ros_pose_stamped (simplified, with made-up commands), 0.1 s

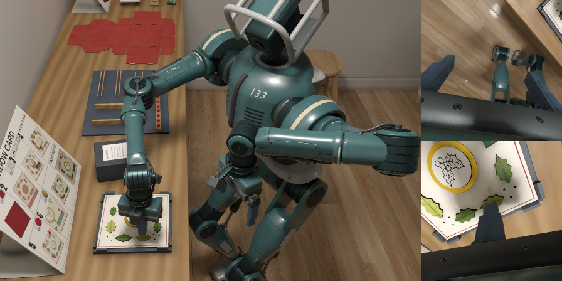R 491 67 55, 1 0 -100, -71 70 0, 0. L 323 263 259, 0 0 -100, 0 -100 0, 110. Base. Camera 794 830 1084, -43 -63 -65, -84 53 4
right_pose: {position: {x: 0.4910, y: 0.0672, z: 0.0546}, orientation: {x: -0.387, y: 0.922, z: 0.001, w: 0.003}}
right_gripper: {position: 0.0000}
left_pose: {position: {x: 0.3234, y: 0.2626, z: 0.2594}, orientation: {x: 1.000, y: 0.000, z: 0.000, w: 0.000}}
left_gripper: {position: 0.1100}
base: {forward: 0.0000, left: 0.0000, turn_left: 0.000}

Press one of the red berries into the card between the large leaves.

right_pose: {position: {x: 0.4910, y: 0.0673, z: 0.0613}, orientation: {x: -0.387, y: 0.922, z: -0.001, w: 0.003}}
right_gripper: {position: 0.0230}
left_pose: {position: {x: 0.3232, y: 0.2626, z: 0.2591}, orientation: {x: 1.000, y: 0.000, z: 0.000, w: 0.000}}
base: {forward: 0.0001, left: 0.0001, turn_left: 0.000}
